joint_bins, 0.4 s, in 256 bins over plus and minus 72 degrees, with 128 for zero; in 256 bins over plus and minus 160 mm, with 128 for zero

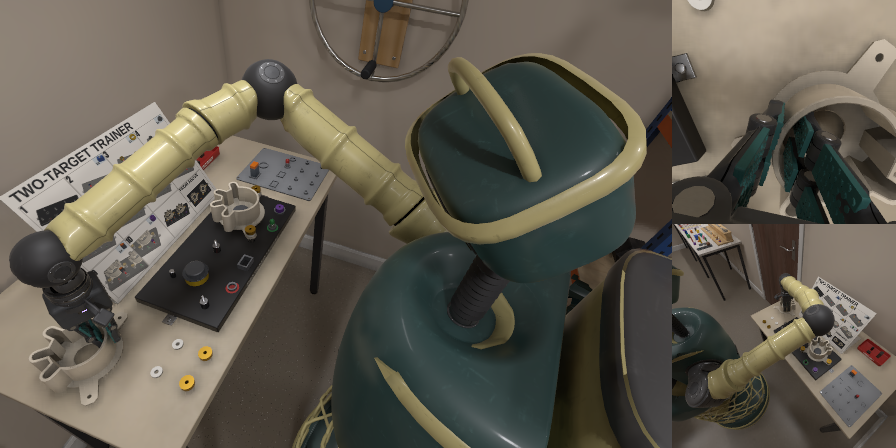R joints 114 4 72 97 -67 -73 -77, 620 233 47, 0 0 -100, 29 96 0, 12. Torso joints 420. Base. Camera 101 324 737, 31 -64 -70, -85 -51 9

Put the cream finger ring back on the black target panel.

132 130 131 129 132 124 127 0 128 128 128 128
